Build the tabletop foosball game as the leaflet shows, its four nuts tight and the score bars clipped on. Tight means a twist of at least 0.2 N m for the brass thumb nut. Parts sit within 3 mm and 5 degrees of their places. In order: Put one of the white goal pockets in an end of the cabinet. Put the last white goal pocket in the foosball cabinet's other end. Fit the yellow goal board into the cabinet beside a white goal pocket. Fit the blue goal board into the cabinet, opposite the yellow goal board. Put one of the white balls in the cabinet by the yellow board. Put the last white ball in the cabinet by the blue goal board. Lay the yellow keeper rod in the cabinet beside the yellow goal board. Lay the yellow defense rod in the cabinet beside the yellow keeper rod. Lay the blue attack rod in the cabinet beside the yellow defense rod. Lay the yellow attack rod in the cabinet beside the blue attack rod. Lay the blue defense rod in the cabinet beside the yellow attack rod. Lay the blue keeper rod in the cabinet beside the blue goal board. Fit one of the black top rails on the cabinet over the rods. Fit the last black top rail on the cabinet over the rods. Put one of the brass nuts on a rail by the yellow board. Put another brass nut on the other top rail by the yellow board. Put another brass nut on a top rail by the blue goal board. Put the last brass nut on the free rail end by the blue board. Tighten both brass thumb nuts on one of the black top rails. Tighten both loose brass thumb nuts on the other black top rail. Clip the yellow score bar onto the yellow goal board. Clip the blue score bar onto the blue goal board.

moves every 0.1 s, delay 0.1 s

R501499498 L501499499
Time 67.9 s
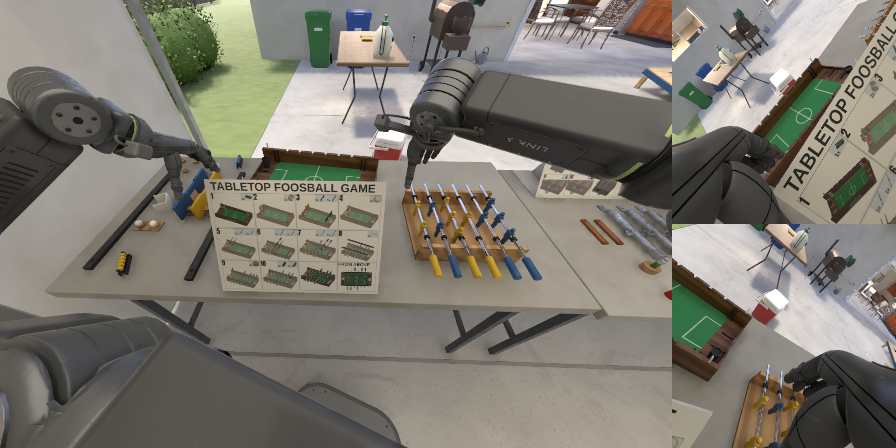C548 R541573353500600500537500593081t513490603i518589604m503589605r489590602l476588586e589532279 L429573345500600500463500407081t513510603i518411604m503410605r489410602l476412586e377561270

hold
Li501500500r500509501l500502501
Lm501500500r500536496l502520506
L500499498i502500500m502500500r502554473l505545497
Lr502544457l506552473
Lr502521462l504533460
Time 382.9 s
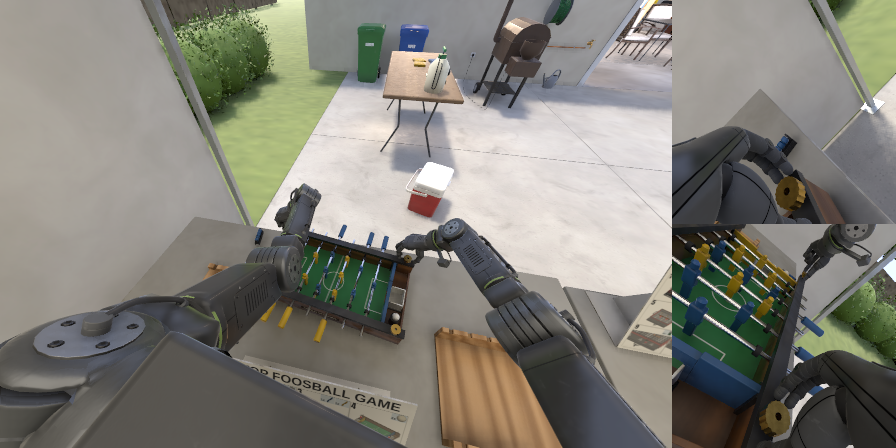C548 R561663355500600500415500552038t512514605i520564605m505565605r492534556l482533550e575593276 L455662392500600500595500470040t512487604i520434605m506435605r492466555l482467550e467604310

hold
R499498497 L499499498
R498498497
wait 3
R500498496500501500500t500505500i500495500m500495500 L499498500500501500500t500495500i500505500m500505500
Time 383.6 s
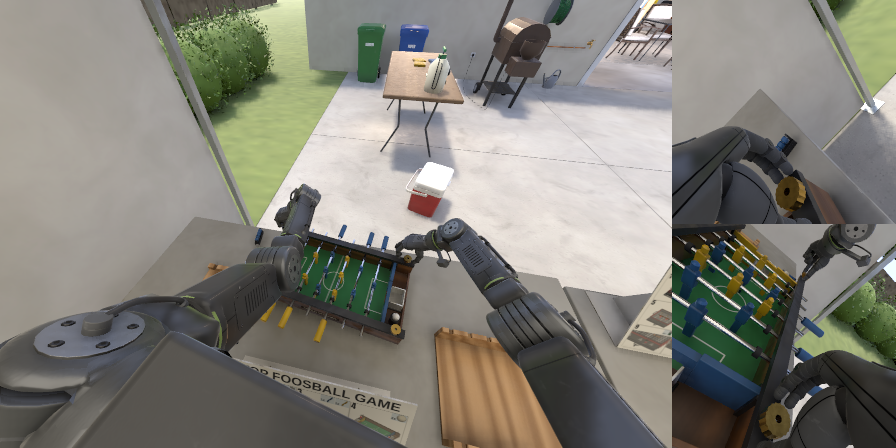C548 R560663355500600500415500552038t512514605i520564605m505565605r492534556l482533550e575593276 L455662392500600500595500470040t512487604i520434605m506435605r492466555l482467550e467604310

R500497495500502500500 L498498501500503500500
R500497495500503500500t500505500i500495500m500495500 L498498500500504500500t500495500i500505500m500505500
R501498496500504500500t500505500i500495500m500495500 L499498499500504500500t500496500i500505500m500505500
R500498497500504500500t500504500i500495500m500495500 L500499498500504500500t500496500i500505500m500505500
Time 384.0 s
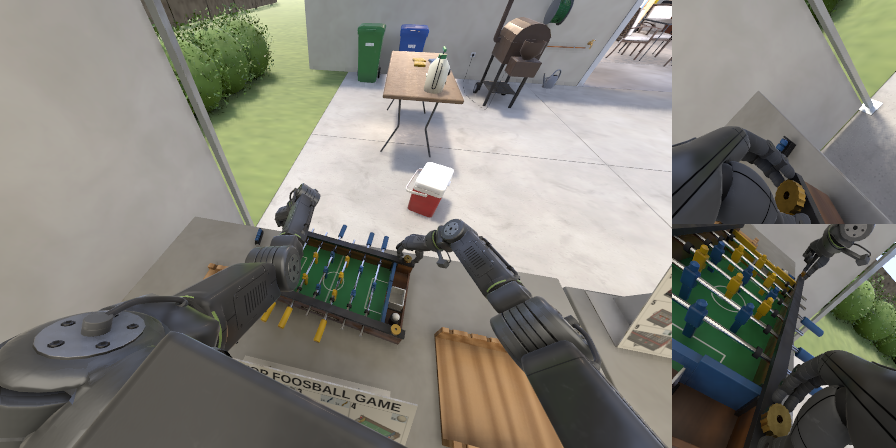C548 R560662354500600500416500554029t513518605i520559605m505560605r492534556l482533550e577595274 L455662393500600500595500467031t512483605i520439605m506439605r492466555l482467550e467604310

R501499498500504500500t500505500i500495500m500495500 L500499499500504500500t500496500i500505500m500505500
R500499499501504500500t500505500i500495500m500495500 L500499499500504500500t500496500i500505500m500505500
R500499499501504500500t500501500i499499500m500499500 L500498499500504500500t500495500i500505500m500505500
R501498498500506500500t500507498i499497499m500497499r500500499l500500499 L500498499500506500500t500500499i500505500m500500499
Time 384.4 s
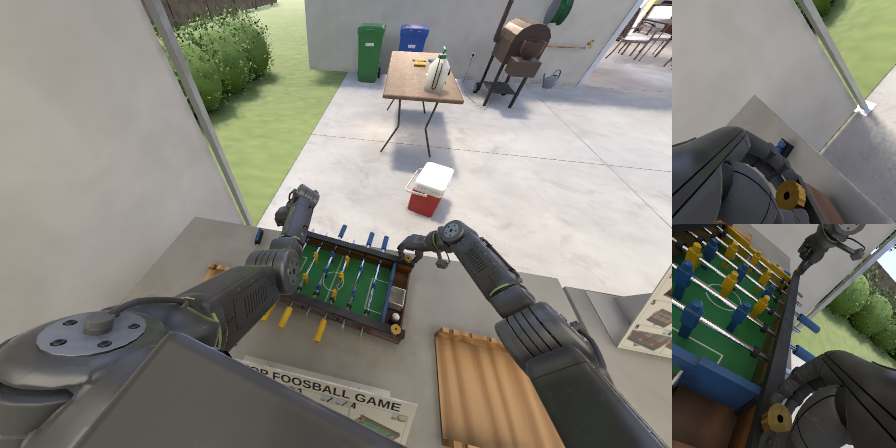C548 R560662354500600500418500557021t513522605i521555606m505555606r492534556l482533550e579596273 L455662393500600499593500463022t512479605i520445605m505445606r492466555l482467550e467605309

R502498498500511500500t501513496i499494498m500495498r500500497l500500498 L500499499500508500500t500498500i500502500m500502500
R502499499500526500500t502516495i499492497m500493497 L500499499501510500500t500492498i500503499m500504498
R501499498500541500500l500500498 L500499498501511500500t501486497i499505498m499507498r500500498l500500498
R500499498500553500500t501512497i498491498r500500498l501500498 L500499498501512500500t501482495i499507498m499508497l501500498
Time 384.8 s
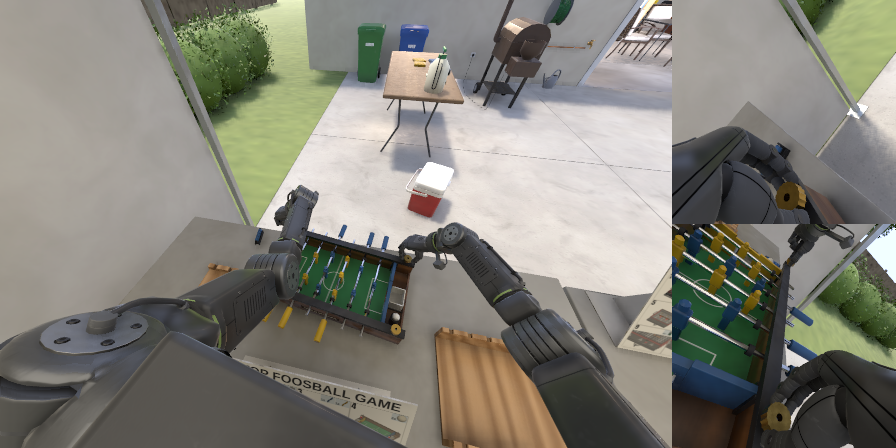C548 R561662354501600500426501567018t512524604i521555606m505554605r492534553l482533548e582598269 L455662393500600499590500456020t513480605i520447606m505446606r492466555l482467550e466607307

R499498497501558500500t501513496i498490497r500500498 L499499498500512500500i499506498r500500497
R499498498502560501500t502514496i498489497m500493497r500500498l500500498 L499499498500512500500i499507498m500508497l501500498
R500498499502561500500r500500498l500500498 L499498499500512500500t500485496i499506498r500500498
R500498499502561500500r500500498 L499499498500512500500t500484495i499507497r500500498l500500498
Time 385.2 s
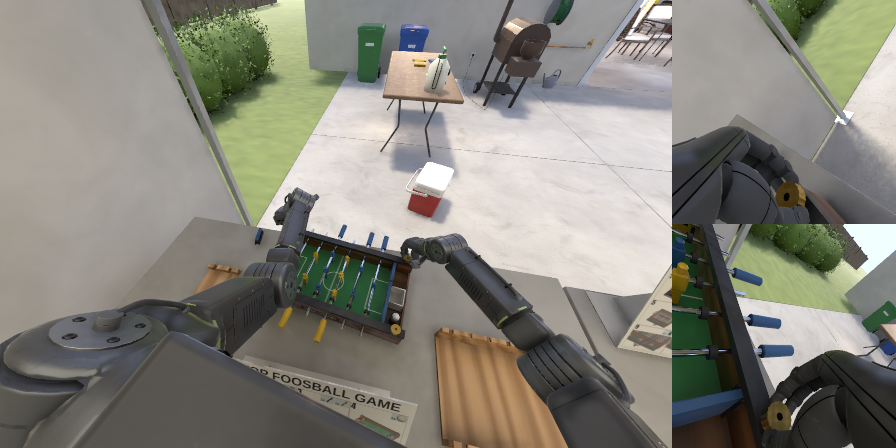C548 R561662354501600498477502597018t512525604i521555605m505554605r492534551l483533546e586603261 L455662393500600500583500444018t514478605i520448605m505447605r492466553l482467548e465610304

R499498499501562499500e464514508 L499499498500512500500t499488497i499505498m500506498r500500498l500500498
R499498499501562499500r500501498l500501499 L499499498500512500500t499487497r500500498
R499498498501559499500 L499499499500511500500t499485496i499506498m500507497r500500498l500500498
R499498498501542499500 L499499499500508500500t499484495i499507498m500508497r500499498
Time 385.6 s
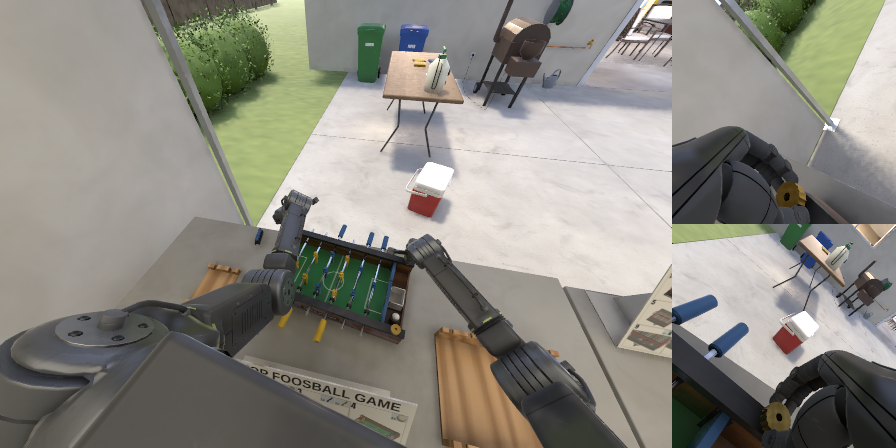C548 R561662354499600499544501590017t512524604i521554605m506553605r492534549l482533545e576608262 L455662393500600500575500434018t514478605i520448605m505447605r492466550l482466545e463613301

R499498498500524499500 Lt498484495l500499498
Rt505516495m499494498r499501499l500501499 Lr500499499
Lr500499499
Rt504511497i498493498m499497499
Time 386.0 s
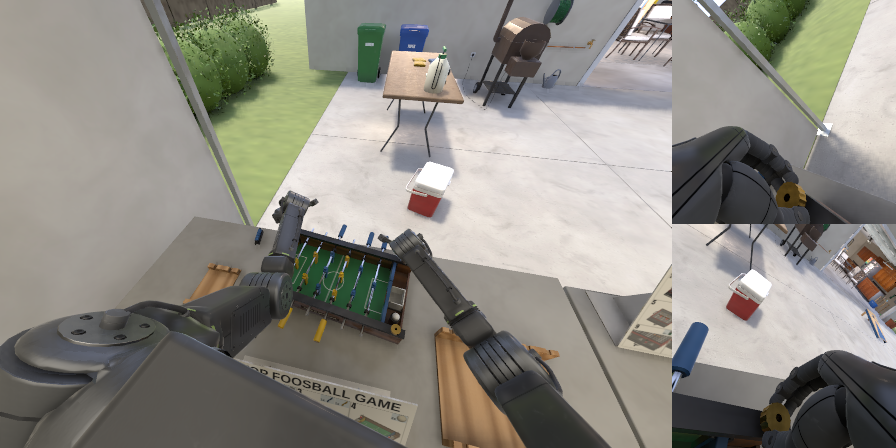C548 R561662354500600500573500568017t511524604i521554605m506553605r492535548l482534544e568609266 L455662393500600499570500429018t513478605i520448605m505447605r492465548l482466543e463614300

Rr500501499
hold
Lr499499499l500499500
R499498500
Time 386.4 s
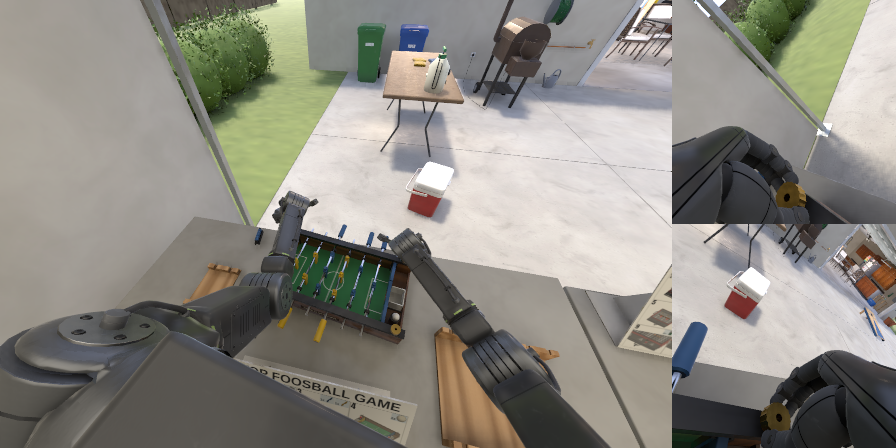C548 R560662354500600500574500567018t512524604i520555606m505553605r492536547l482535543e567608266 L454662393500600499570500429018t513478605i520448605m505447605r492465548l482465543e462614300

hold
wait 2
R499498499500498500500t503510498i499494498 L499498498500498500500t498487497i499504499m500505498
R499497499500495500500t501503500i500498500m500499500 L498498498500494500500t499496499i500502499m500502499
R499497500500488500500t500499500i500501500m500501500 L498497498500487500500t500501500i500499500m500499500
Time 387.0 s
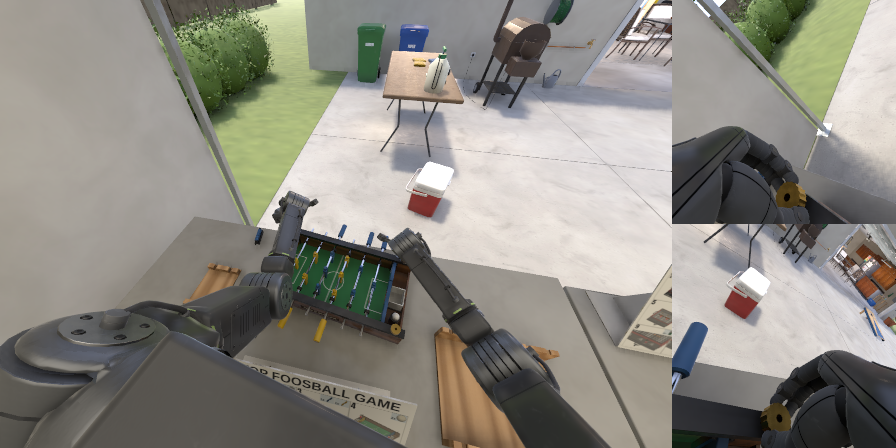C548 R560662354500600499574500568018t512523604i520554605m504553605r492536547l482535543e567608266 L454662393500600500570500429018t513478605i520448605m505447605r491464547l482465543e462614300

R499496500501479500500t500499500i500501500m500502500 L499497498500482500500t500501500i500499500m500499500
R500497500500462500500t500498500i500502500m500502500 L500496498500481500500t500501500i500498500m500498500
R501498499500446500500t500498500i500503500m500502500e540493486 L500497499500483500500t500501500i500497500m500497500
R501499499500435500500t500495500i500506500m500505500r500499501l500499501 L501498499500485500500t500505500i500493500m500493500r500501501l500501501
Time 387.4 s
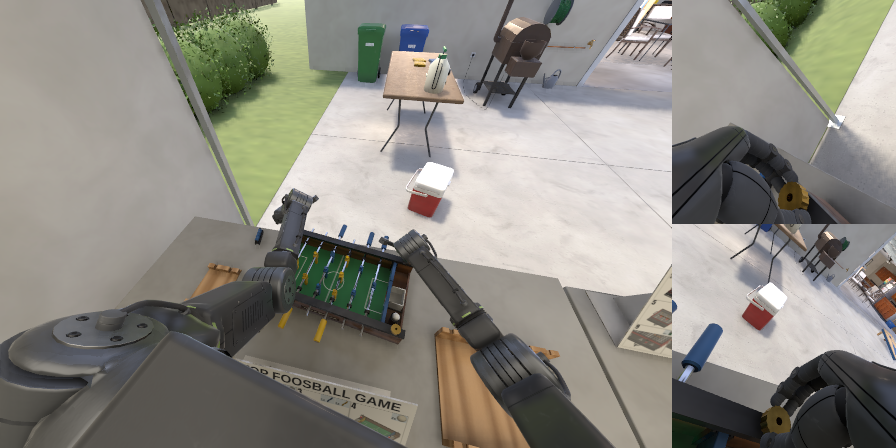C548 R560661355500600499558500581023t512521605i520556606m504556605r492536547l482535543e572609264 L454662393500600499581499441022t513481605i520447605m505446605r491464547l482465543e465611303

R501499498500431501500t501493500i500508500m500508500r500498503l500499503 L501499499500486501500t500508499i500490500m500491500r500500503l500500502
R502500498500430502500m501507500r500499505 L501499499500487501500t499505499r500501503l500501503
R503500499500431502500l501499505 L500500499500487500500t499501500r501502504l501502505
R503499501501432502500t500499500r500500502 L499500499500487500500r500501505
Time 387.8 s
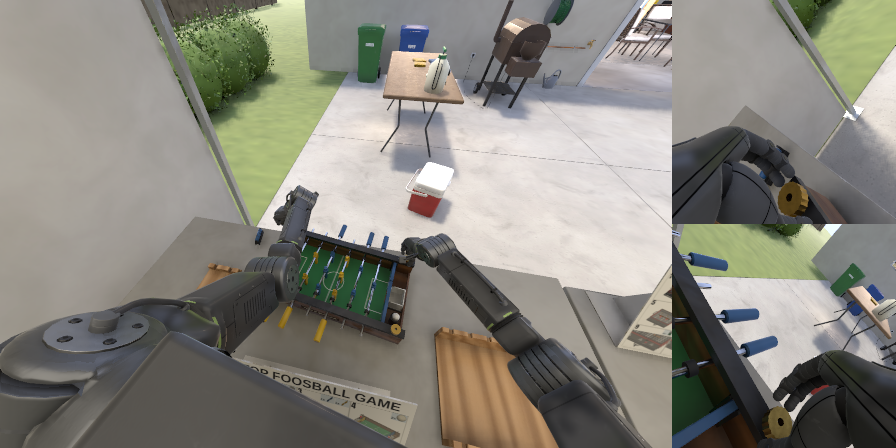C548 R560662355501600498487502599036t512515605i520564606m505563605r492534550l482534545e584604262 L454662393500600499589500455038t513487604i520437605m506437605r491465549l481465545e466607307

R502498502502434502500r500500502l500499503 L499501499500488500500r500501504l500500502
R499497501502449503500 L499500498500491500500r500500503l500500501
R497497499r500500502l500500501 Ll500500501
Rr500500502 L500499498l501501502
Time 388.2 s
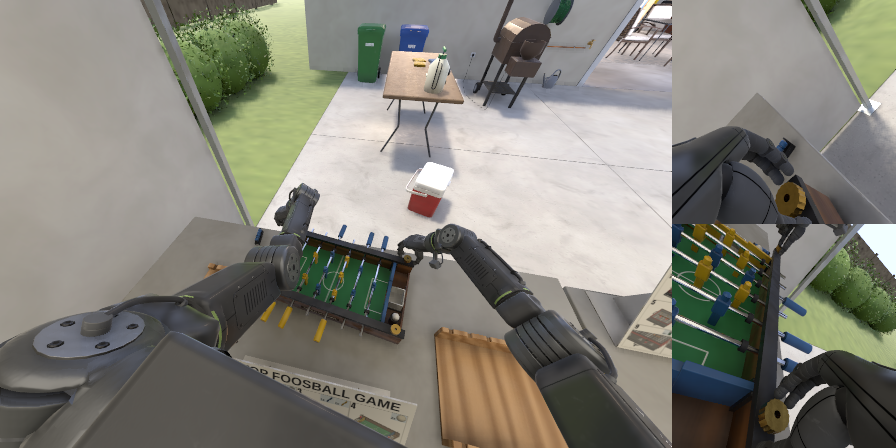C548 R561662355501600499425502566038t512514605i520565606m505565605r492534553l482533549e580596271 L454662393500600500595500468038t512486605i520436605m506436605r491466554l482466548e467603311

hold
R500498497501499500500
hold
hold
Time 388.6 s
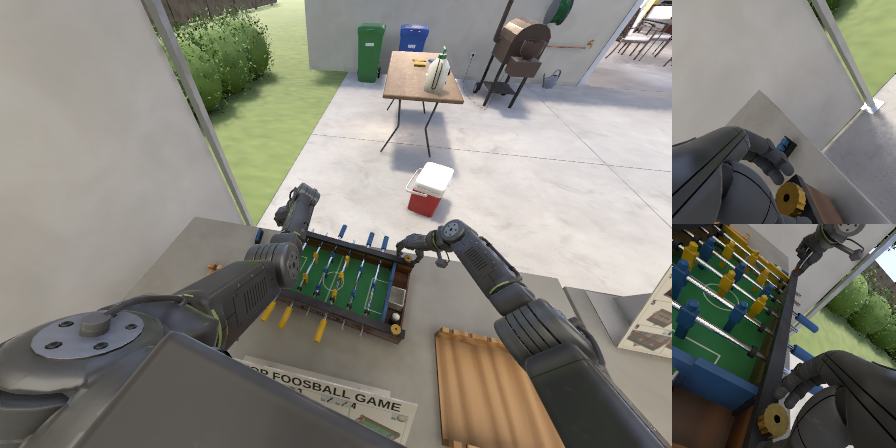C548 R560662355500600500418500557038t512514605i520565606m505565605r492534555l482533550e578595274 L454662393500600499595500469038t512486605i520436605m506436605r492466555l482467550e467603311

hold
R499499497500501500500t500505500i500494500m500495500 L500499497500501500500t500495500i500504500m500505500
R499500497500502500500t500506500 L500499497500502500500t500494500
R500500497500503500500t500506500i500494500m500495500 L501499497500503500500t500494500i500504500m500505500
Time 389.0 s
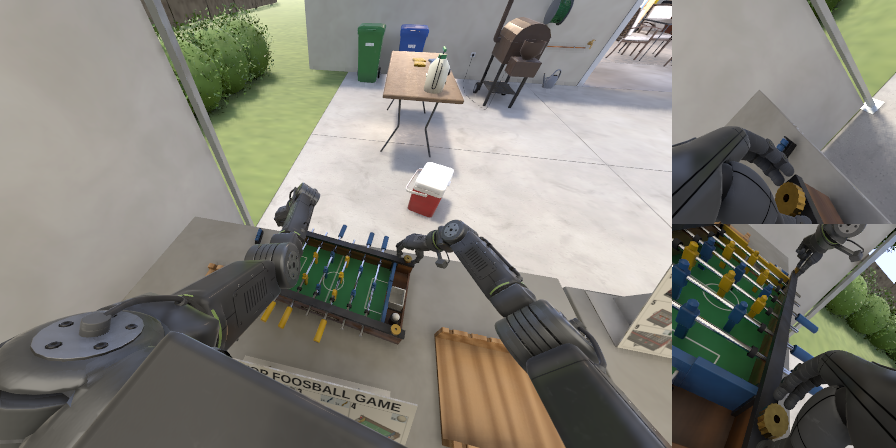C548 R560662355500600500418500558034t512516605i520562606m505562605r492534555l482533550e578595273 L454662393500600499595500469034t512484605i520438605m506438605r492466555l482467550e467603311

R500499497500504500500t500506500i500493500m500495500 L501498497501504500500t500495500i500504501m500506500
R500498497500504500500t500506500i500493500m500495500 L500498497500504500500t500495500i500504501m500505500
R501498498500504500500t500503500i500493500m500495500 L499499498500504500500t500495500i500505500m500506500
R501498498500504500500t500500499i500497499m500495500 L499499498500504500500t500495499i500507499m500501499
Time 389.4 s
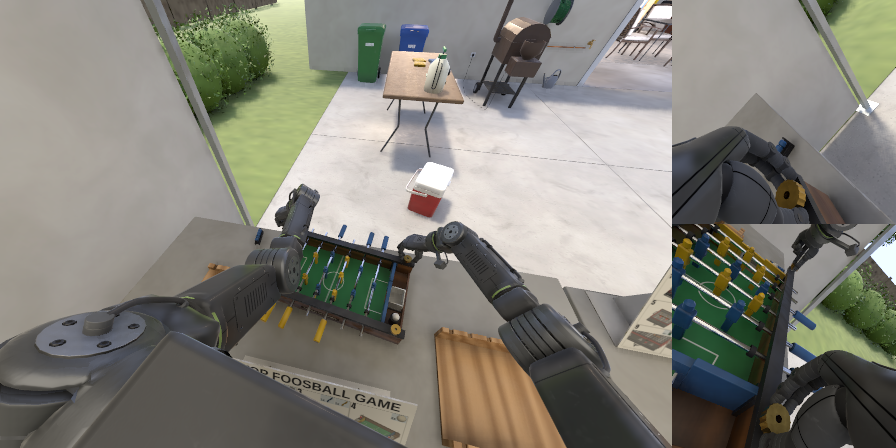C548 R560662355500600500421500561022t512521605i520555606m505556605r492534555l482533550e580596272 L455662393500600499594500465023t513478605i520443606m506444606r492466555l482467550e467605309

R500498498500505500500m500495500 L499499498501504500500t500500499i500507499
R500499498500506500500t501503499i499496499m500499500 L500499498501506500500t500497499i500502500m500502499
R500499497500511500500t501509499i499493499m500498499 L500499498500508500500t500491498i499501499m500505499l500500499
R501499497500525499500t502515497i499491498m500496498r500500498l500500498 L500498498500510500500t500487498i499502499m500506499r500500497l500500498
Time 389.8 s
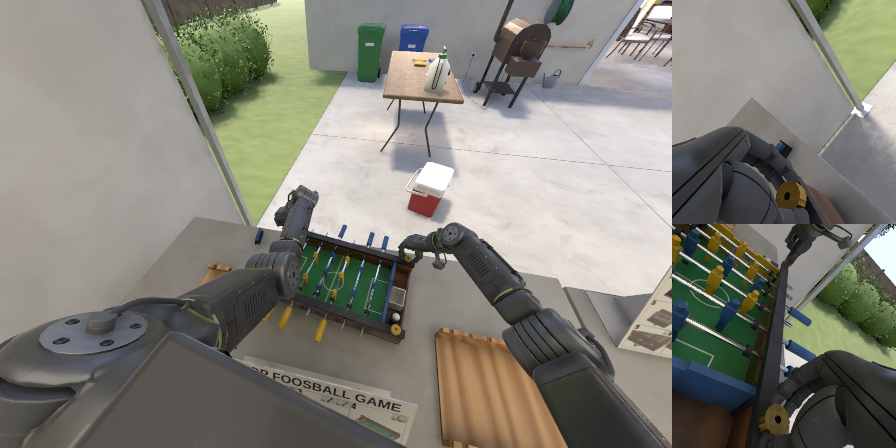C548 R560662355500600500424500565020t512521604i520554606m505553606r492534555l482533550e581597270 L455662393500600500592500460021t513479605i520447606m506445605r492466555l482467550e467606308

R500500497500541499500l501500498 L500498498500511500500t500489498m499505499
R499500497500553500500i498490497m500494498r500500498 L500499498500512500500t500489497i500504499m499505498l501500498
R498499498501558501500t503514496i497489496m499494497r500500498l501500498 L500499498500512500500t500488497i499505499m499506498r500500498l501499498
R498499498502560501500t504515496i497488496m499493497r500500498 L499499498500512500500t499487496i499506498m500507497r500500498
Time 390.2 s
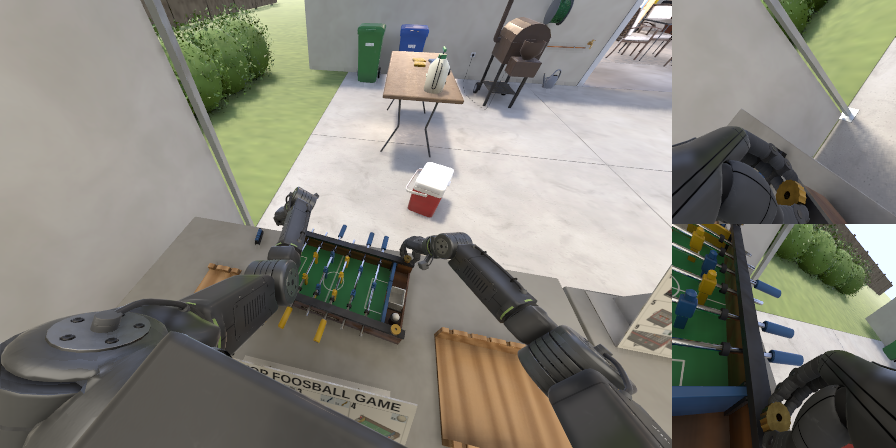C548 R561662354501600498460502591017t510524604i521554606m506553606r492534553l483533548e586600264 L455662393500600499586500449018t514477605i520446605m505445606r492466553l482467548e466609305

R499499499502561500500r500500498l500500498e480519495 L499499499501512500500r500500498l500500498
R499499498502561499500t506515496m500493497r500500498l500500498 L499499499501512500500t498489497i500505499m500506498r500500498l500500498
R499499498501562499500r500500498 L500498499501512500500r500500498
R499499498501562499500 L500499499500512500500t497489497m500506498r500500498l500500498
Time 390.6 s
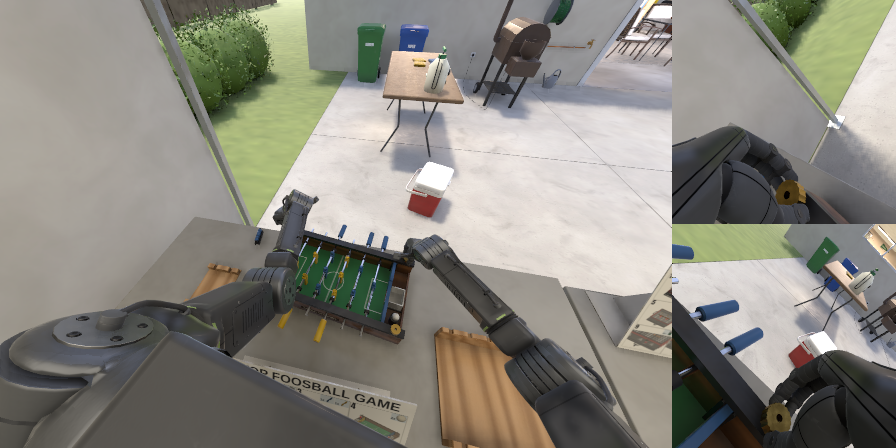C548 R561662354500600499525501597017t510524604i521554606m505553605r492534550l482533545e582605261 L455662393500600500578500438018t514476605i520447605m505446605r492466550l482467545e464612302

R499499498501559499500r500500498l500501498 L500499500500511500500r500499498l500499498
R499499498501542499500 L500499500500508500500
R499499498500524499500
R499499499 L500499499t498487496r499499499l500499499
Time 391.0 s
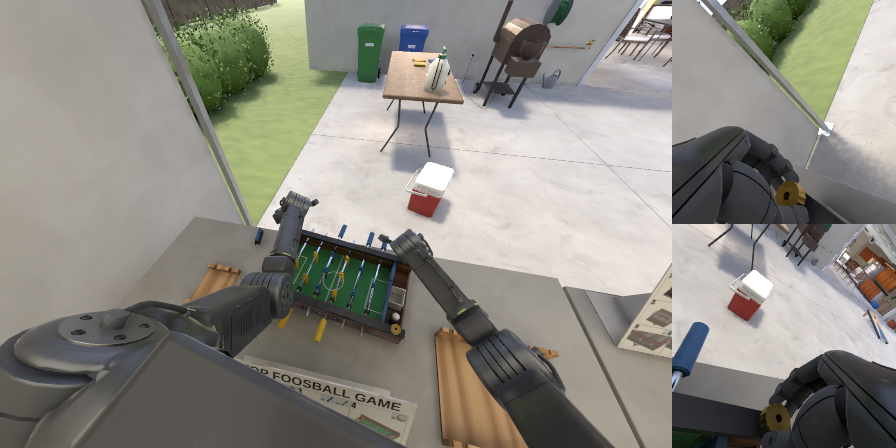C548 R561662354499600500575500566017t511523604i521553606m505552605r492534548l482534543e569608266 L455662393500600500571500429018t513477605i520448605m505446605r492465548l482466543e463614301

Rt506516495r500501499l500501499 Lt499485496m500507497
Lt499484495i499504498
Rt506514496i498490497m500495498 Lt499488497i499503499m500506498r500499499
R499499499500499500500t503507499i499495499m500498499 L500499499500499500500t499494499i499501500m500503499r500499500
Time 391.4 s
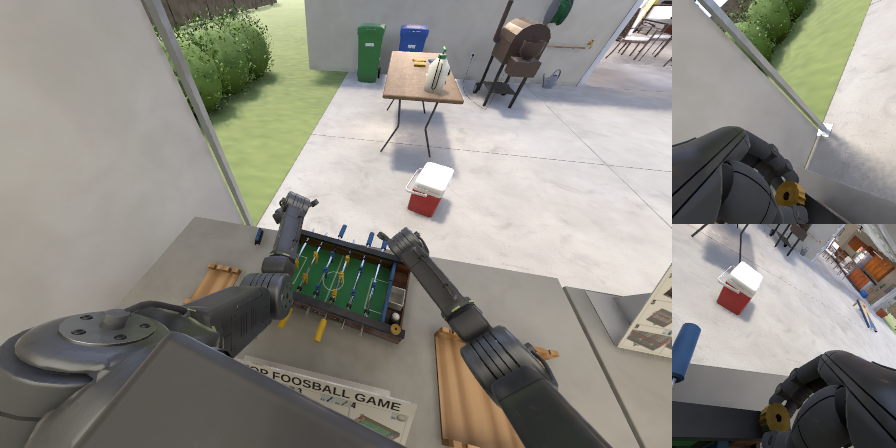C548 R561662354500600500578500563017t511523604i521553606m505552605r492535547l482535543e567607267 L455662393500600500570500429018t513477605i520448605m505446605r491465547l482465543e463614300

R499498499500497500500t499500500i500499500m500499500r500499501l500499501 L500499499500497500500t500501500i500500501m500501500r500501500
R499498499500491500500t500499500i500501500m500501500 L500498499500492500500i500499500m500499500r500501500
R499497499500484500500t500499500i500501500m500501500e515499495 L499498498500484500500t500501500i500499500m500498500
R499497499500470500500t501498500i500502500m500502500 L500497498500481500500t500501500i500498500m500498500
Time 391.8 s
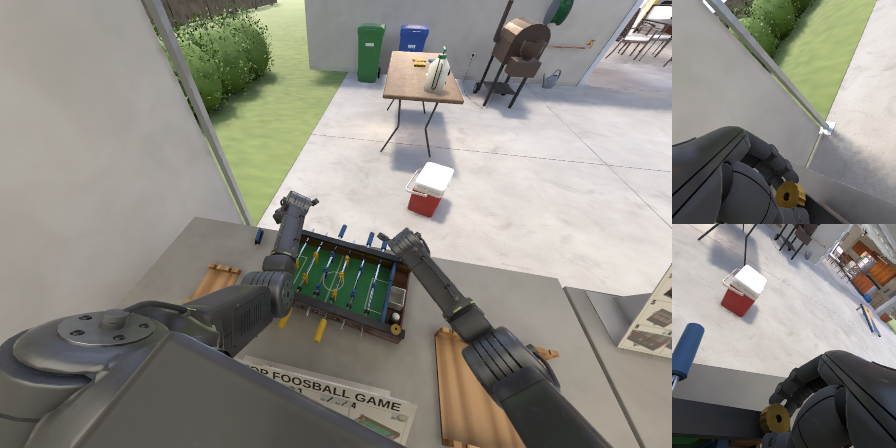C548 R561662354500600500574500567020t510522605i521555606m505554605r492534548l482534543e567608267 L455662393500600500574500432021t513479605i520447606m505444606r491465547l482465542e463613301

R499497499500453500500t500497500i500502500m500503500 L500497498500481500500t500502500i500497500m500497500
R500498498500439500500t501492500i499509499m500509500r500500502l500500501 L500497498500484500500t500508500i500490500m500492500r500500503l501502502
R501499497500431501500i499509499m500510499r500501504l500499503e546484490 L500498498500486500500i500490500r500501503l500502504
R501499497500429501500t501495500m500507500r500500504l500499502 L500499499500487500500t500505500r500501506l500501503
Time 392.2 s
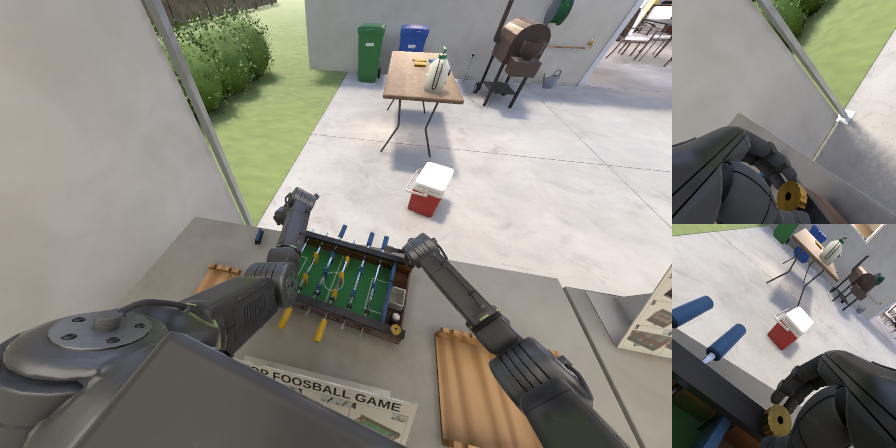C548 R560662354501600499531501595031t511517605i521561606m505560605r492534549l482534544e577607262 L455662393500600500586500449032t513483605i520440606m505439606r491465548l482466543e466610304

R502499498500430501500i500502500r500499503l501499504 L500500499500488500500l500500505
R502499500501433502500t501500500r500499503 L500500499500488500500
R503499502501435502500l501500503 L499501498500488500500r500500502
R501499502502439502500e472477537 L500500498500489500500i500501500r500500502
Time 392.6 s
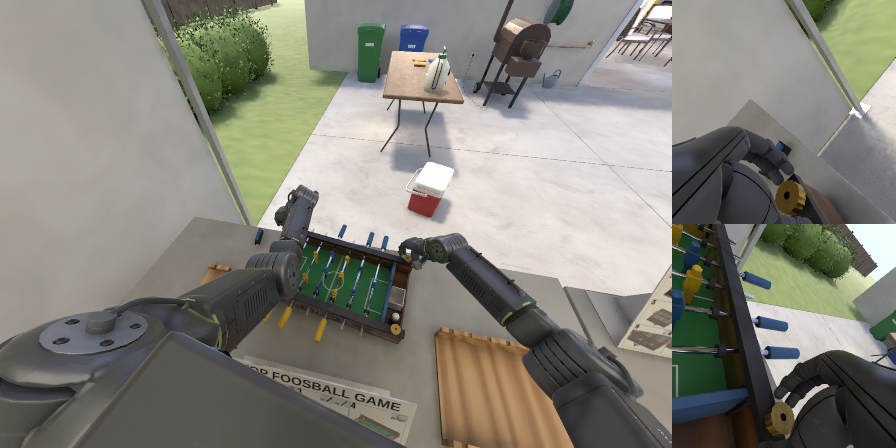C548 R560663354502600498455503589039t512514605i520565606m505565605r492533554l482533548e587600263 L455662393500600500592500461039t512487605i520435606m505435606r492466553l482467549e467606308

R499498501502455503500r499500501l500500501 L499500498500492500500l500500501
Rl500500501
hold
Rr500501501
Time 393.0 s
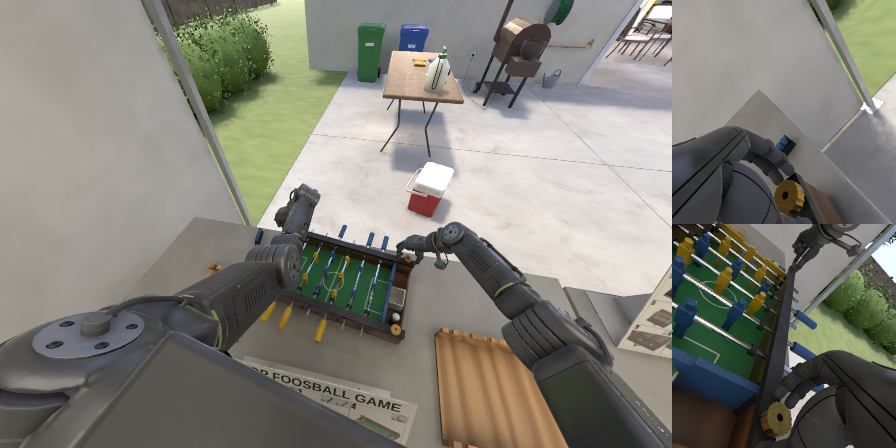C548 R561663355500600500420500559038t512514605i520565606m505565605r491533555l482533550e581594272 L455663393500600500595500470038t512487605i520436606m505435606r492466555l482467550e467603310

hold
hold
R500499498500501499500t500505500i500494500m500495500 L501498498500502500500t500494500i500506500m500506500
R499499498500503500500 L500498498500503500500
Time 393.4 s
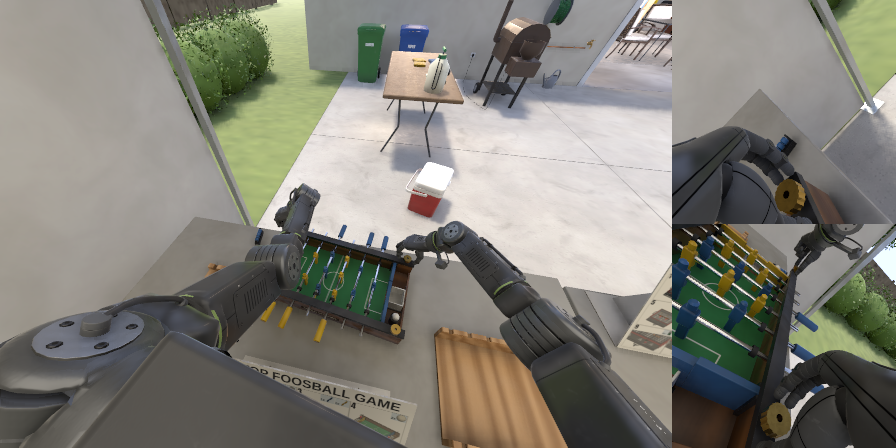C548 R560663355500600500419500559038t512514605i520565606m505565605r492534556l482533550e580594273 L455663393500600500595500470038t512486605i520436606m505436606r492466555l482467550e467603311

R500499497500504500500t500506500i500494500m501495500 L500498497500504500500t500494499i500507499m500506499
R500498497500504500500t500505500i500493500m501495500 L500499497500504500500t500494499i500507499m500506499
R500498498500504500500t500505500i500493500m500495500 L500499498500504500500t500495500i500506500m500506500
R500498498500505500500t500505500i500493500m500494500 L500499499500505500500
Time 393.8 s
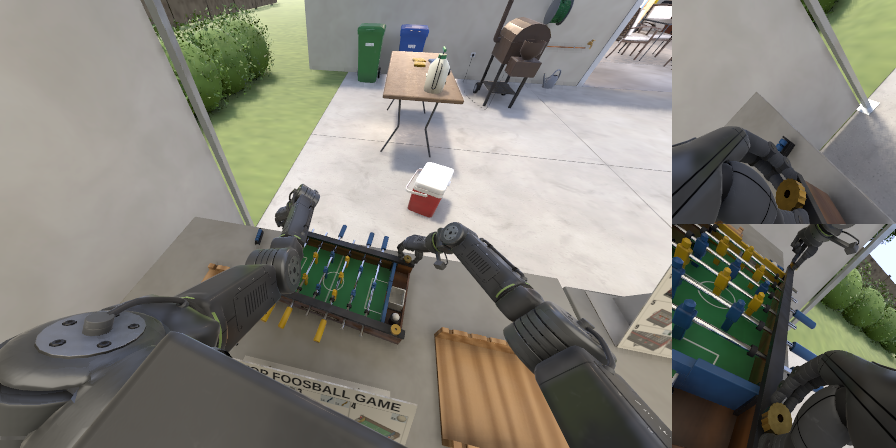C548 R560663354500600500421500562024t513521605i520556606m506558605r492534556l482533550e581594272 L455662393500600500594500466022t513479604i520444605m505444605r492466555l482467550e467605309

R500499498500506500500t500503500i499498500m500494500 L500499499500506500500t500500499i499501500m501500500
R500499498501510500500t500500499i499499499m500494499 L500499499500507500500t501494498i499503498m500502498l501500499
R501500498500525499500t501507498i499494498m500497498r500500499 L500499498500509500500t501488496i499505498m500504497r500500498l501500498
R501500498500541499500t501513497i499491498m499496498r500500497l500500498 L500499498501510500500t501485496i499507498m500506497
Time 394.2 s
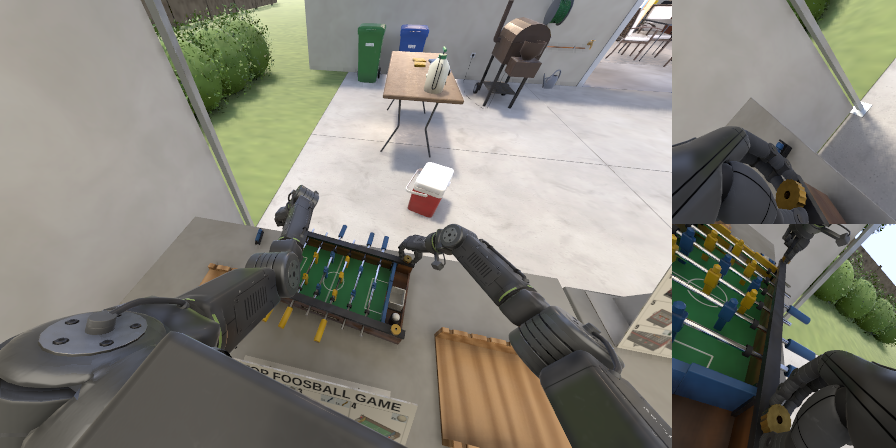C548 R560662355500600500427500568021t512521605i520554606m506554606r492534556l482533550e583595270 L455662393500600499591499459020t513478604i520445605m505445605r492466555l482467549e467606308

R500499497500555500500t502517495i499489497m499494497 L500498498501510500500t501488497i499505499m500504499r500500497l501500498
R499499497501561501500i498488497l501500498 L500498498501510501500t501491498l500500498
R499498498502564501500i497487496m500493497r500500498l501500498 L500498499500510500500t500491498r500500498
R499498499502565500500t505513496r500500498 L500499499500511500500r500500498l500500498
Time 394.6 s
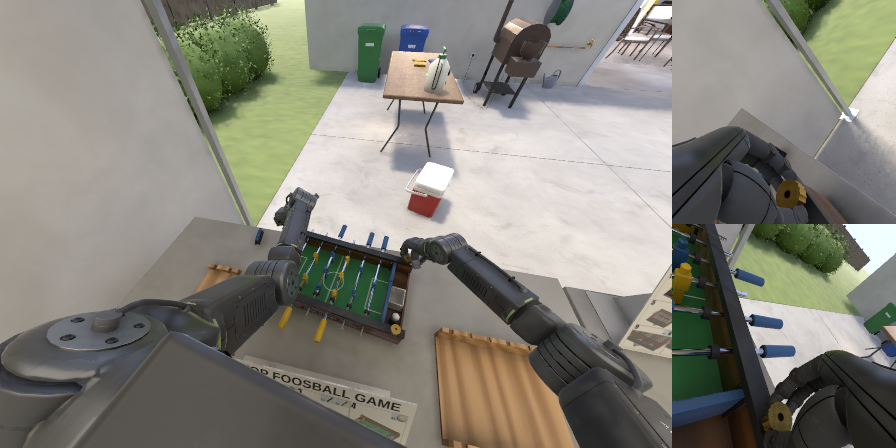C548 R561663354501600498477502597017t510525604i521554606m505554605r492534553l482533548e589597264 L455662393500600500586500449019t513477604i519445605m505446605r492466552l482467547e466609305

R499498499502566499500r500500498l500500498 L500499499500511500500r500500498
R499499499502566499500 L500499498500511500500
R499499499501566499500t505514496r500500498l500500498 L499499498500511500500i500505499r500500498l500499498
R499499499501565499500 L499498499500510500500
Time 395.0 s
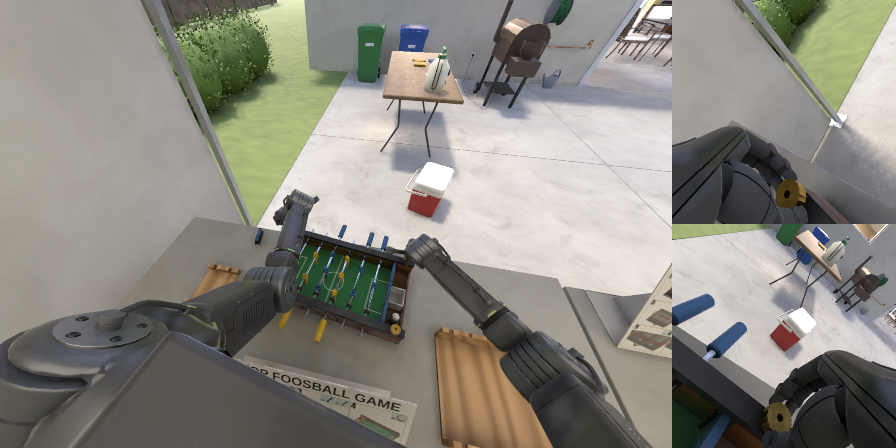C548 R561663354499600499547501588017t511524604i521553606m505553605r492534551l482533546e581604264 L455662393500600499579500439019t513477604i519445605m505445605r492467550l482467545e465612303

R497499499500554499500e452490529 L500498499500509500500
R496499499500541499500t506516496i498489497m500496499r500501498l500501499e473471535 L500498499500507500500
R498499498499530499500e486459537 L500498499501506500500r500499499l500499499
R500499498499526499500i498488496m500494498l500501499e486458534 L500498499501505500500
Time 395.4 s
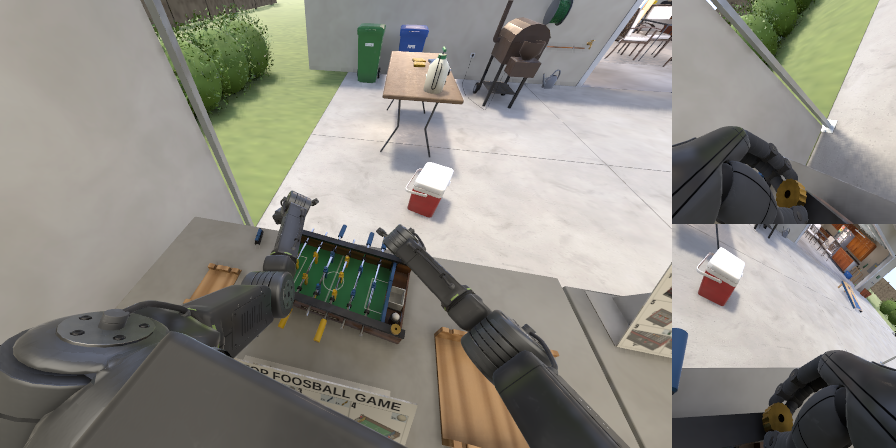C548 R560663355499600500588501548017t510524604i521554606m505555605r492534549l482534544e567603272 L455662393500600499573500432019t513477604i520445606m505445605r492467549l482466544e464613301

R502499499499521499500 L500498499500504500500
R501498499500514499500e484482515
Rt507514496r500501499l500501499 Lr500499499
hold
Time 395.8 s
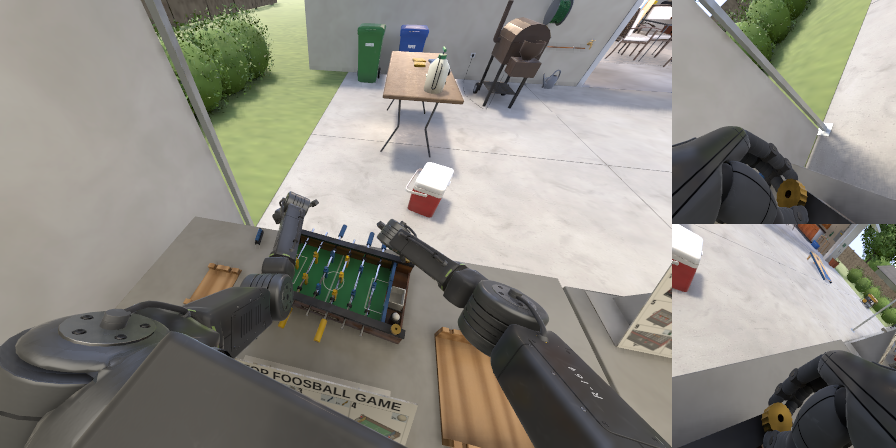C548 R561662354500600500596500528017t510524604i521553606m505554605r492535548l482534544e564592280 L455662393500600499570500429019t513477604i520445606m505446605r492466548l482465543e463614300

R500499499
Rt508516495r499501499
hold
hold
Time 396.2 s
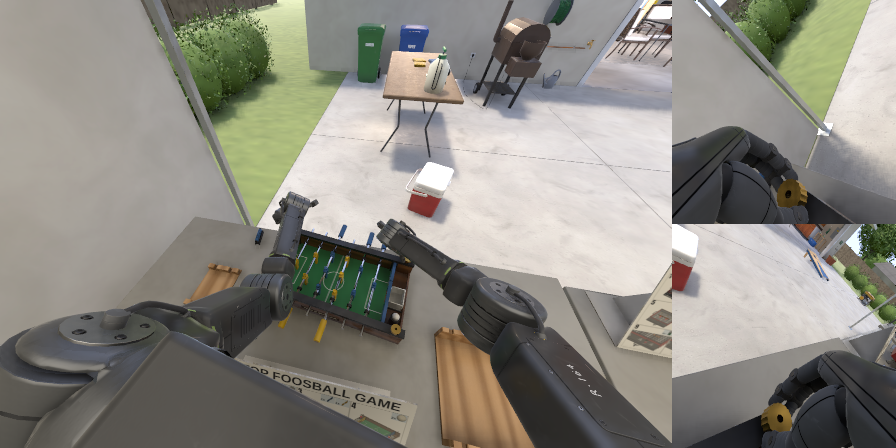C548 R561663354501600500596499527017t511523604i521553606m505553605r491536547l482535543e563591281 L455662393500600499570500429019t513477604i520445606m505446605r492465547l482465543e463614300

hold
hold
L500498500
Lt499491498r499499500
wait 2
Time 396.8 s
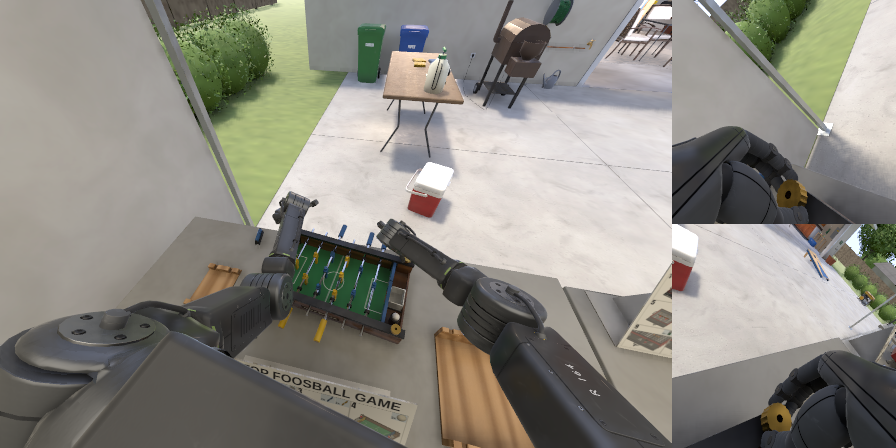C548 R561663355501600500596499527017t512523604i521553606m505553605r491536547l482535543e563591281 L455662393500600499570500429019t513478604i520446605m505446605r491464547l482465543e463614300

R500499499
hold
hold
hold
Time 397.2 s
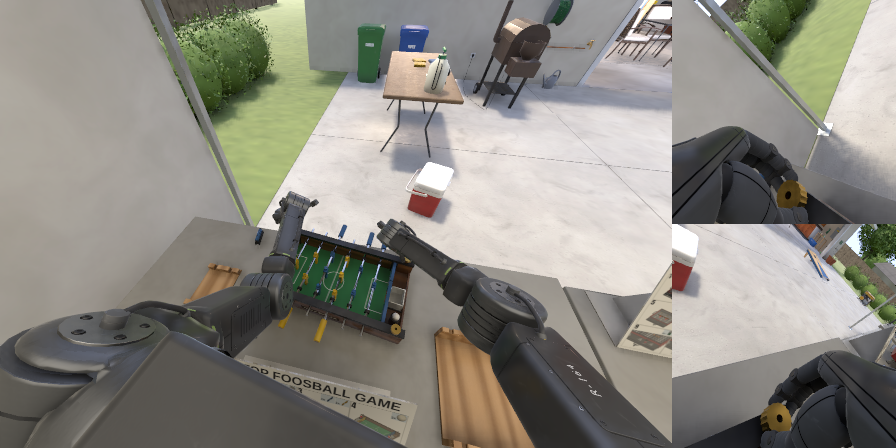C548 R561663354500600500596499527017t512523604i521553606m505553605r491536547l482535543e563591281 L455662393500600499570500429019t513478604i520446605m505446605r491464547l482465543e463614300

R500498498500498500500t504510498i498493498m500497499 L501498499501498500500t500494498i500503499m500502499
R500498498500494500500t501502500i500499500m500499500 L501497499501495500500t500499500i500501500m500501500
R500497498499487500500t500499500i500501500m500501500 L501497499500488500500t500501500i500499500m500499500
R499497499499479501500t500499500i500501500m500502500 L500496499500482500500t500501500i500498500m500498500
